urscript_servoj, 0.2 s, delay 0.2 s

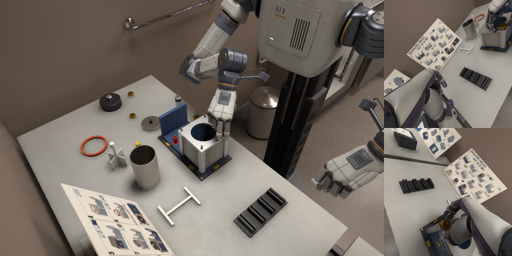R joints 35 17 -53 128 21 -99 38, 423 9 1033, 0 0 -100, 88 48 0, 36, tips 15 21 124, 24 73 126, 6 72 125, -10 40 63, -22 39 59. L joints 77 94 -80 125 87 -50 4, 432 354 1098, 0 0 -100, -88 48 0, 20, tips 17 -23 106, 17 -72 108, 6 -44 74, -10 -40 66, -22 -39 59. Torso joints 809. Base. Camera 907 404 1678, -46 -53 -71, -73 68 -3
servoj([0.6099, 0.2984, -0.9193, 2.2265, 0.3685, -1.7355, 0.6631]) # right
rq_move(158) # right
set_thumb([0.015, 0.021, 0.124]) # right
set_index([0.024, 0.073, 0.126]) # right
set_middle([0.006, 0.072, 0.125]) # right
set_ring([-0.010, 0.040, 0.063]) # right
set_little([-0.022, 0.039, 0.059]) # right
servoj([1.3354, 1.6458, -1.3988, 2.1881, 1.5133, -0.8670, 0.0626]) # left
rq_move(202) # left
set_thumb([0.017, -0.023, 0.106]) # left
set_index([0.017, -0.072, 0.108]) # left
set_middle([0.006, -0.044, 0.074]) # left
set_ring([-0.010, -0.040, 0.066]) # left
set_little([-0.022, -0.039, 0.059]) # left
set_torso([0.809])
set_base([0.000, 0.000, 0.0000])

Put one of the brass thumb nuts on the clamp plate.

servoj([0.6623, 0.2534, -0.9319, 2.1207, 0.4544, -1.6498, 0.5428]) # right
rq_move(161) # right
set_thumb([0.015, 0.022, 0.125]) # right
set_middle([0.006, 0.073, 0.125]) # right
set_ring([-0.010, 0.040, 0.065]) # right
servoj([1.3345, 1.6424, -1.3996, 2.1826, 1.5149, -0.8666, 0.0598]) # left
set_middle([0.006, -0.043, 0.073]) # left
set_little([-0.021, -0.039, 0.059]) # left
